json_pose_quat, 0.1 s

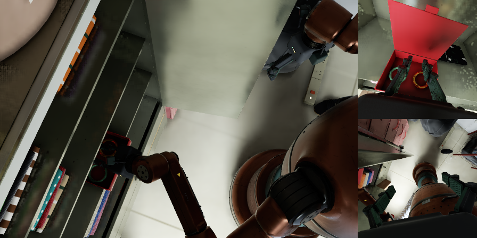R 348 63 428, 0 0 -100, 0 -100 0, 138. L 428 702 120, 58 58 -57, 71 -71 0, 34. Camera 79 533 1489, 24 -10 -97, -41 -91 -1
{"right": {"position": [0.348, 0.063, 0.428], "rotation": [0.000, 1.000, 0.000, 0.000], "gripper": 0.138}, "left": {"position": [0.428, 0.702, 0.120], "rotation": [0.179, -0.818, -0.339, -0.429], "gripper": 0.034}}

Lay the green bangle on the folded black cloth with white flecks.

{"left": {"position": [0.419, 0.692, 0.114], "rotation": [0.159, -0.841, -0.349, -0.382]}}
